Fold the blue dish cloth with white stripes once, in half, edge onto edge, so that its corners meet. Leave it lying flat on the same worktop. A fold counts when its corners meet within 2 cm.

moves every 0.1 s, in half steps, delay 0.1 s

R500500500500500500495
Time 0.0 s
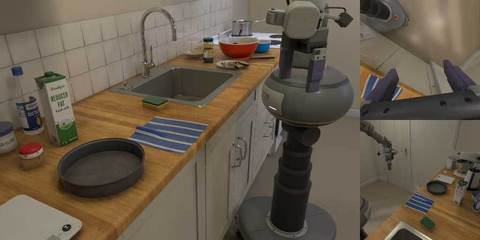C525 R567561419500600500527500404094e594458485

R488502511500502500500
R470508526499506502487
R446514550499512502500
R422518571501518504478
R404524588501524504500
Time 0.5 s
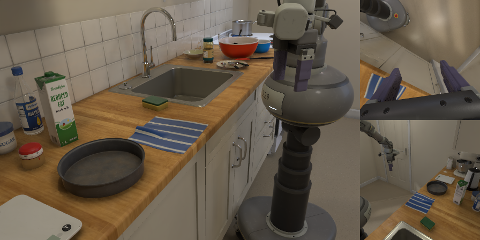C525 R561562423499600500523500403073e593457487

R391530601501526504490
R383536607501528504500
R381540606500530506490
R380542608502530507500
R380544610502530507490
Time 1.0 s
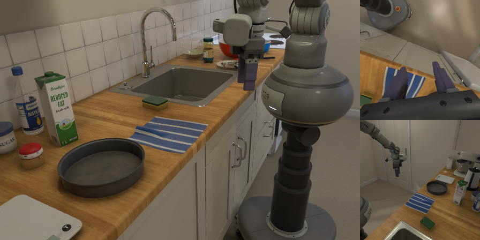C525 R539569444496600500504500400052e586457492

R379546612502530507500
R377548611502530507490
R378548609502530507500
R380548608502530507500
R380550608499530508500
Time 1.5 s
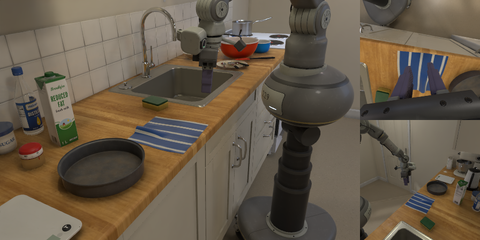C525 R514579466493600503483501401032e573461494

R385556605499530508500
R388562604501530509500
R390568603502530507503
R390578598502526507500
R390588597500520506500
